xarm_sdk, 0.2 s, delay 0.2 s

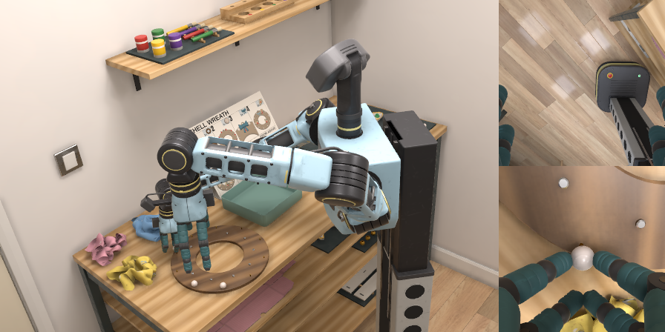R 617 -233 50, 14 2 -99, -20 98 0, 14, tips 18 -15 131, 19 16 131, -19 8 131, -19 -6 131. L 452 357 524, 0 0 -100, 0 -100 0, 112, tips 19 66 131, 19 -66 131, -19 -66 131, -19 66 131. Base. Camera 343 1248 1242, -2 -85 -53, -99 8 -10
right.set_servo_cartesian([616.5, -232.8, 50.0, -179.8, 8.0, -168.4])
right.set_gripper_position(110)
right.move_thumb(18.3, -14.6, 131.2)
right.move_index(18.6, 16.0, 131.5)
right.move_middle(-18.6, 7.8, 131.2)
right.move_ring(-18.6, -5.8, 131.3)
left.set_servo_cartesian([451.9, 357.3, 524.3, 179.9, 0.1, 0.0])
left.set_gripper_position(850)
left.move_thumb(18.6, 66.1, 131.0)
left.move_index(18.6, -66.1, 131.0)
left.move_middle(-18.6, -66.1, 131.0)
left.move_ring(-18.6, 66.1, 131.0)
base.move(0.0, 0.0, 0.0)

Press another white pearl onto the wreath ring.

right.set_servo_cartesian([616.3, -232.6, 37.6, -179.8, 8.0, -168.4])
right.set_gripper_position(0)
right.move_thumb(18.3, -12.3, 130.5)
right.move_index(18.6, 12.2, 130.4)
right.move_middle(-18.6, 5.5, 130.2)
right.move_ring(-18.6, -3.1, 130.2)
left.set_servo_cartesian([451.9, 357.4, 524.2, 180.0, 0.1, 0.0])
base.move(0.1, 0.1, 0.0)
